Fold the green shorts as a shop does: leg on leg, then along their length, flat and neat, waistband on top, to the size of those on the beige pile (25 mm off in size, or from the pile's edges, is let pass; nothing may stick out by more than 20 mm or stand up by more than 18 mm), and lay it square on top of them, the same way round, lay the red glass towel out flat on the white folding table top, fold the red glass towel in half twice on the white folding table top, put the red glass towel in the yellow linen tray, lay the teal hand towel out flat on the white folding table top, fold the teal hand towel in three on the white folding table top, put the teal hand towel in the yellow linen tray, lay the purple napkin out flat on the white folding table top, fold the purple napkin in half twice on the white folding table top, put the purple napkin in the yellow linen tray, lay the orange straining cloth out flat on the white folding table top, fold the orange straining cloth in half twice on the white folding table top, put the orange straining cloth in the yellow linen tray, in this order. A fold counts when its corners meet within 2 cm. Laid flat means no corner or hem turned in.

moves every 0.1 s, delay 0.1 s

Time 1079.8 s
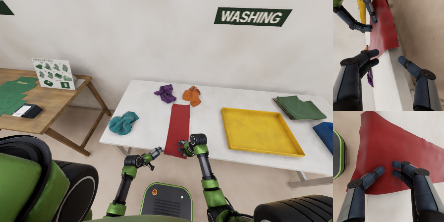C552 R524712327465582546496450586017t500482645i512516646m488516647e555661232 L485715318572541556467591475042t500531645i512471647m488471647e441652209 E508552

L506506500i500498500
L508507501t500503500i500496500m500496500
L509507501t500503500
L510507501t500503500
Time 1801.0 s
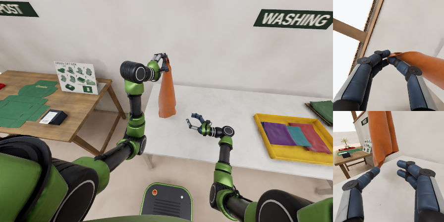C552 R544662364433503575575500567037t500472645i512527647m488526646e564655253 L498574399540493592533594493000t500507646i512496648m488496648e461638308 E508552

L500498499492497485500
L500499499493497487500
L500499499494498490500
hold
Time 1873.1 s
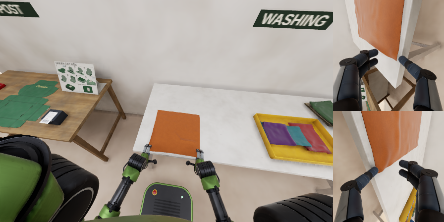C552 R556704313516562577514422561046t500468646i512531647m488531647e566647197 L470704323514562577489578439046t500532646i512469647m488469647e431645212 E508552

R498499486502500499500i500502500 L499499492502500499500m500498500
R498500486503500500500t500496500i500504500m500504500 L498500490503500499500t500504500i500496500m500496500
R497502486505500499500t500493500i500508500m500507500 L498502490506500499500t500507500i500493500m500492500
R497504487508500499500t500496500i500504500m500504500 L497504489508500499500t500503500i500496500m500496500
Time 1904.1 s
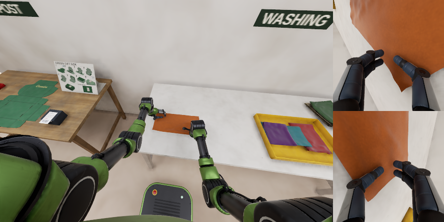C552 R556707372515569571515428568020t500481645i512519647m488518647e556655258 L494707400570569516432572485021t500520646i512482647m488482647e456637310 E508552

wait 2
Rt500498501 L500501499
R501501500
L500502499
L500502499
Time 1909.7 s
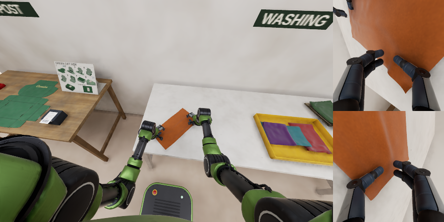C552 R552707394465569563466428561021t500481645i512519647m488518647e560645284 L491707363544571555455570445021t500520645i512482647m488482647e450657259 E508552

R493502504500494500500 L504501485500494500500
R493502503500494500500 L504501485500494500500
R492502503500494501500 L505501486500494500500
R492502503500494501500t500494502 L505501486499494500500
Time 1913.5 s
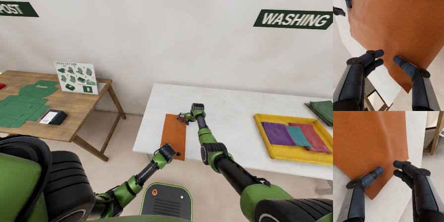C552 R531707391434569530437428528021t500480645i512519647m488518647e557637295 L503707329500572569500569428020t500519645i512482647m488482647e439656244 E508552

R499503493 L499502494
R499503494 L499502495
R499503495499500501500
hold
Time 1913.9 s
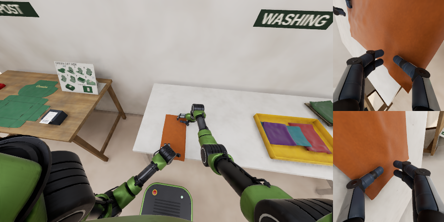C552 R531707390434569529436428528021t500480645i512519647m488518647e557638294 L503707327500572569500569428020t500519645i512482647m488482647e438656244 E508552

hold
Rt500493503
hold
R500502498 L499501498
R500497498t500493502 L499497498
R501491497499501500500 L499492499
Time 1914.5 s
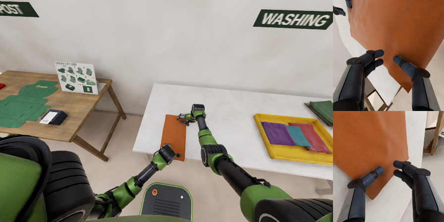C552 R531707390434569529437428528021t500481646i512519647m488518647e557638294 L502707327500572569500569428020t500519646i512482647m488482647e438656244 E508552

R502482497500503499500 L498486499500501499500
R503476496500505500500 L498482498501502499500
R505475491501509500500t500503499 L496483496502504500500t500497499
R507479484501511501500t500505498m500501500 L495487496503506500500t500495498i500499500m500499500
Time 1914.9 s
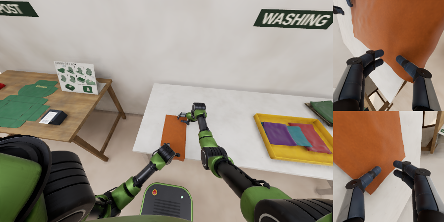C552 R532701388435570531438428531027t500474648i512519647m488518647e557640291 L502702326501572569499569428027t500526647i512482647m488482647e437656242 E508552

R508484476501511501500 L494491495503506500500
R508487473501510502500 L494494495502506500500
R507490471501509502500 L495496495502505500500
R507492471501508502500i500501500 L495497494502505499500
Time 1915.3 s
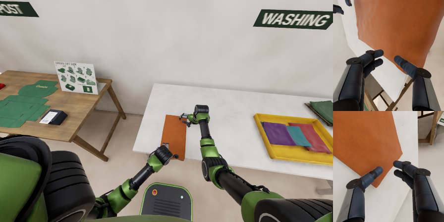C552 R535695381440568541443427538023t500479646i512519647m488519647e558646280 L500699325507570571494571430023t500521645i512481647m488481647e434655240 E508552

R506494470501507501500 L496497494502504499500
R506495470501506501500 L496497494502504500500
R505496469501506501500 L496498494502504500500
R504496469501506501500t500499500m500501500 L496498494502504500500i500499500m500499500
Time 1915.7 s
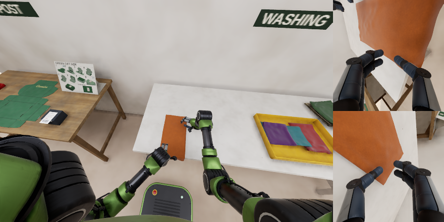C552 R537693371443567547448426542023t500479646i512520647m488519647e558652268 L499698324511568572491573432023t500521645i512481647m488481647e431654237 E508552

R503497469501506501500 L496498494502504500500
R503497469500506501500 L495498493501504500500
R503497469500506501500 L495499493501504500500
R503497470501506501500i500501500m500501500 L496499494501504500500t500501500i500499500m500499500
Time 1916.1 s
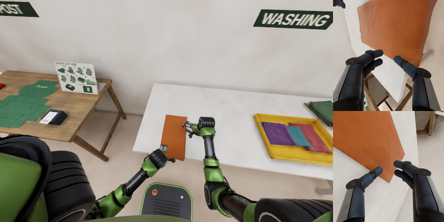C552 R538692361446566552452425546024t500478646i512520647m488520647e558655256 L497698322514567573487574434024t500521645i512480647m488480647e428653235 E508552

R502498470501507501500 L496499493502504500500
R501498469501507501500 L496499493502504500500
R499498469501507501500 L496499493502504499500
R498498469501507501500t500499500i500501500m500501500 L496499493502504499500t500501500i500499500m500499500
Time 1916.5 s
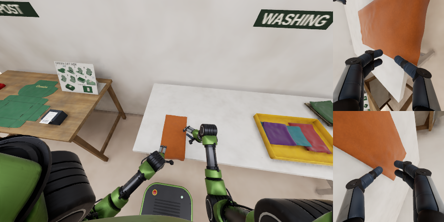C552 R539691350449565557457424549025t500478646i512520647m488521647e558657244 L496697320518566573484575436025t500522645i512479647m488479647e425652232 E508552

R497499469501507502500 L496500493502504498500
R497499469501508503500t500498500i500502500m500502500 L496500493502504498500t500502500i500498500m500498500
R496500469501508505500 L496500492502504497500
R496501469501508505500t500498500i500503500m500502500 L496500492502504496500t500502500i500498500m500498500
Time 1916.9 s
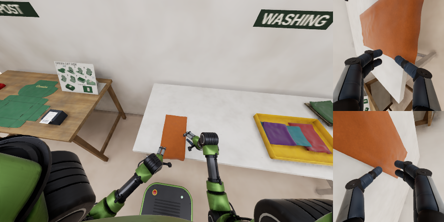C552 R538691340453563562463423552028t500477646i512522647m488522647e558657231 L495697318523564574483577439028t500523645i512478647m488478647e422650229 E508552

R495502469501508505500i500502500 L496501492502503495500
R495503469501507505500t500498500i500502500m500502500 L496501493502503495500t500502500i500498500m500498500
R495504469501507505500 L496501493501503496500
R495504470501507506500t500498500i500502500m500502500 L496501493501503496500t500502500i500498500m500498500
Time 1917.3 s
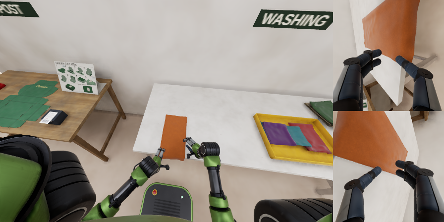C552 R537692330456560567473420554032t500475646i512524647m488524647e558655218 L494698315530561574485579441032t500525645i512476647m488476647e419647224 E508552

R495504470501507505500 L497501492502503496500
R495505470501507505500t500498500i500502500m500502500 L497502492502503495500t500502500i500498500m500498500
R494505470502507505500 L497502492502503496500
R494506470502508506500t500498500i500502500m500502500 L496503493501503495500t500502500i500498500m500498500
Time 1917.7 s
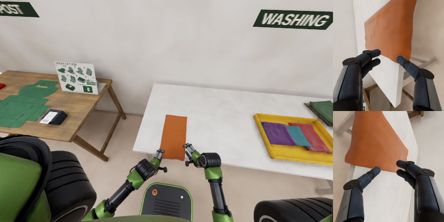C552 R535693319458556571483418555035t500473646i512526647m488526647e559651205 L493698313535558574487581443035t500527645i512474647m488474647e416645220 E508552

R494507471501508506500 L497503492501503495500
R493509472501509506500t500497500i500503500m500503500 L497504492502504495500t500503500i500497500m500497500
R492511473502510507500 L497505492502504494500
R492513474502511507500t500497500i500503500m500503500 L496507493503504494500t500503500i500496500m500496500
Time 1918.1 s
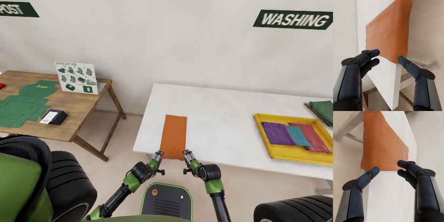C552 R533696310462552576494416554040t500471646i512528647m488528647e563645193 L492699310542554573489583445040t500529646i512472647m488472647e415642215 E508552

R492517478503510506500t500495500i500505500m500505500 L496510493503504494500t500505500i500495500m500495500
R493521483504509503500t500497500i500503500m500503500 L497514494504503496500t500503500i500496500m500497500
R493525489504507501500t500493500i500507500m500507500 L497520495505502497500t500507500i500493500m500493500
R493526494504506499500t500497500i500503500m500503500 L498523497505501498500t500503500i500497500m500497500
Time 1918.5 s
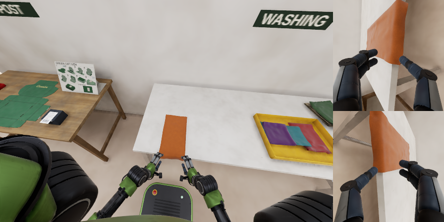C552 R530702303469547583506414551048t500467646i512532647m488532647e574640187 L491703308548548573492586449048t500533645i512468647m488468647e416639209 E508552

R494524497504504498500t500494500i500507500m500507500 L499522498504500499500t500506500i500494500m500494500
R495519499 L500517498503500500500t500504500
R497511500502501499500 L500510499502500500500
hold
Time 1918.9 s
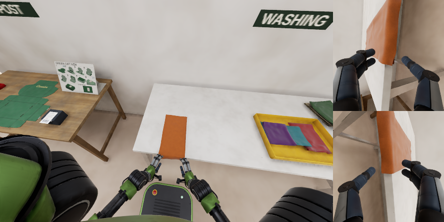C552 R528710302474544586507412547060t500461646i512538647m488538647e584640191 L490710307549544575493588453059t500539646i512462647m488463647e414639210 E508552

hold
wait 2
L500501500
hold
R500501501
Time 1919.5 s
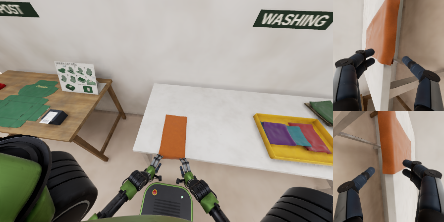C552 R528710302474544586507412547062t500460646i512539647m488539647e585641193 L490711307549544576493588454061t500540646i512461647m488462647e414639210 E508552

hold
hold
hold
R500502501501500500500 L501501501501500500500
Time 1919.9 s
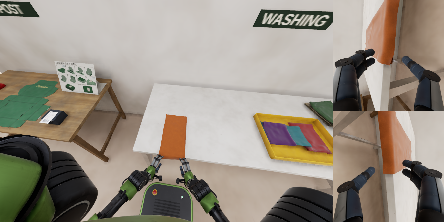C552 R528711302474544586507412547062t500460646i512539647m488539647e585641193 L490711307549544576493588453061t500540646i512461647m488462647e414639210 E508552

R500504502503500499500t500499500 L501503502503500500500
R499507503505500499500 L502506503505500499500
R499509504507500499500i500501500m500501500 L502508504506499499500
R499510506509500499500t500499500 L502509505507499499500
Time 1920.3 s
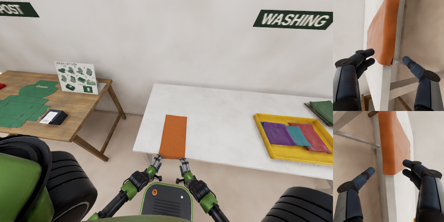C552 R528712303474540588506410543062t500460646i512539647m488539647e585641194 L491712308549540577494590457061t500540645i512461647m488462647e414639212 E508552

R499509507510500499500 L502508506508500499500i500501500
R499507508509500499500 L502506507508500499500
R500506508508500499500t500501500i500499500m500499500 L502505507507500499500t500499500m500501500
R501504509506500499500 L501503508505500499500t500496499i500503499m500503499
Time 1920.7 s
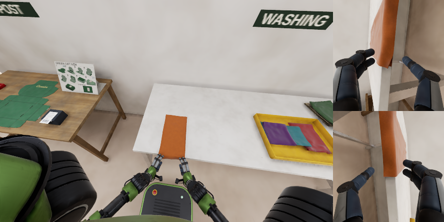C552 R528715305475531592505406533063t500459646i512540647m488540647e587642197 L491715310549532581495594465061t500540646i512462647m488462647e413641215 E508552

R501504510505500499500 L500503508504500499500t500499500i500501500m500500499
R502502511505500499500t500505499i500496499m500496499 L500502509504500500500t500496500i500503500m500503500
R502502510505500499500t500503500i500497500m500497500 L501502509504500500500t500496500i500504500m500504500
R502501510505500499500t500501500i500499500m500499500 L501501510504500500500t500497500i500502500m500502500
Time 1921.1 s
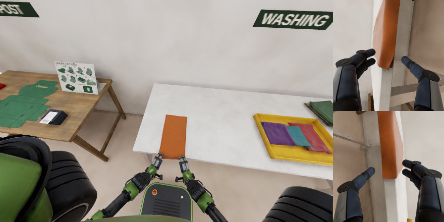C552 R528716309475525594504404526059t500462646i512538647m488538646e585644198 L492715313550528582496596471056t500537645i512464647m488464646e415642215 E508552

R501500508505500500500t500504500i500497500m500497500 L501500510504500499500t500494499i500505499m500505499
R501497506i500497500m500497500 L501499508504500499500t500495500i500505500m500505500
R500496504502500500500t500505500i500495500m500495500 L501498505
Rt500505500i500495500m500495500 Lt500496501i500504501m500504501
